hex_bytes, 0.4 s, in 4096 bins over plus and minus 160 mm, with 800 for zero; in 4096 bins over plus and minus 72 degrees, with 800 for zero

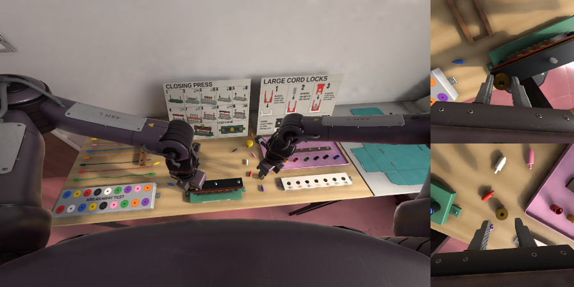R 219 620 263, 0 100 -1, 77 0 64, 44. L -90 565 185, 0 100 0, 92 0 -39, 30. Base. Head -2 56. Camera 691, 0 83 55, 100 0 0

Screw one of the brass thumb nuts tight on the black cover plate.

8008008008008008009A67FF7FC7FC8027FD8A2FFF800800800800800
